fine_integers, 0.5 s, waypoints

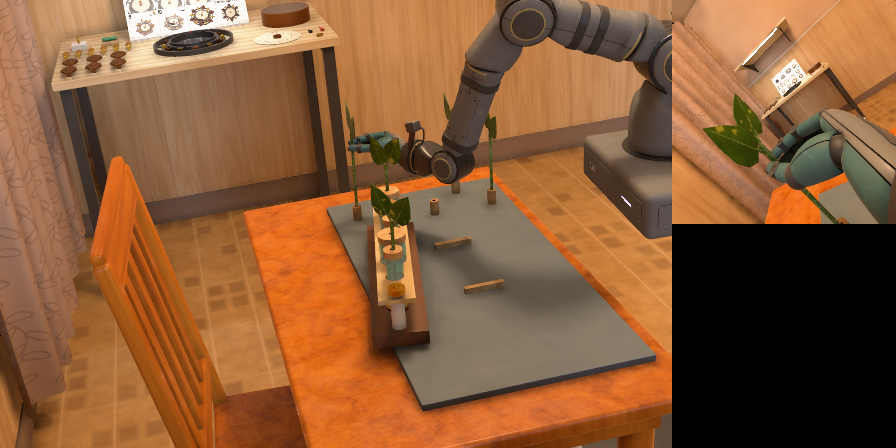R 580 -244 173, 98 -20 -4, -21 -98 0, 3, tips 13 31 104, 18 47 105, 4 48 104. Base. Camera 752 1483 845, -6 -90 -43, -99 12 -11
58029,-24355,17312,21531,-2279,20787,322,1317,3149,10356,1784,4679,10452,386,4783,10446,0,0,0

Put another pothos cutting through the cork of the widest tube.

49164,-17595,26646,21512,-2174,20892,19,1282,3385,10295,1761,4523,10428,386,4712,10479,16,10,-1
